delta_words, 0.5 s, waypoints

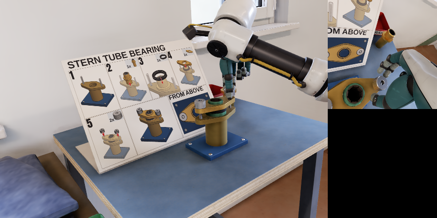R 155 238 746, 0 100 0, 21 0 98, 41, tips 15 19 124, 24 75 125, 6 75 126, -10 40 66, -21 39 59. Base. Camera 383, -3 34 94, 100 9 0

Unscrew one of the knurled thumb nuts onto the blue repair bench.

R down 2 tipaway 0 close 11t500505500i500495500m500494499r500500500l500500500 B500500500
